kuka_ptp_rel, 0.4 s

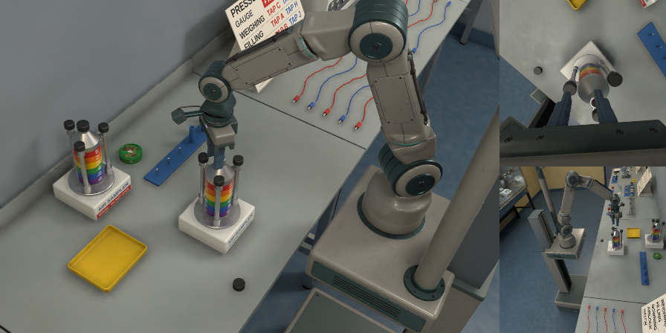R joints -44 19 -25 115 11 49 -40, 463 167 284, 0 0 -100, 80 -60 0, 35. Torso joints 614. Base. Camera -51 996 1249, 32 -63 -71, -85 -52 8

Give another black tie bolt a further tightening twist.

PTP_REL {A1 4.29, A2 -1.57, A3 6.76, A4 1.37, A5 -3.37, A6 -0.91, A7 -25.04}
